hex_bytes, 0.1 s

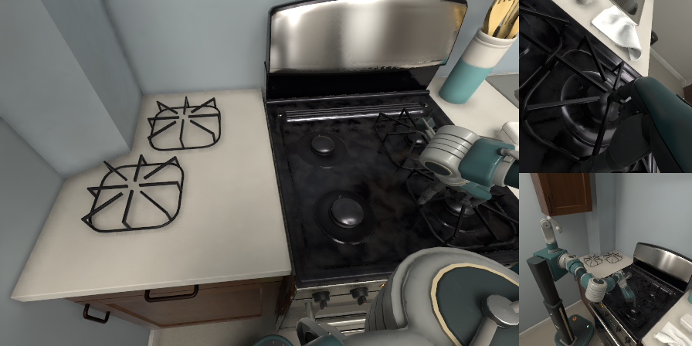R 443 516 324, 5 100 0, 100 -5 9, 63, tips 15 -6 124, 15 100 126, 6 44 63, -11 43 56, -22 42 50. Base. Head -31 52. Camera 556, 0 79 61, 100 0 0

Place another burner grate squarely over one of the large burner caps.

806801807800800800595800800800800800800800800800800800800800800800800800800800800
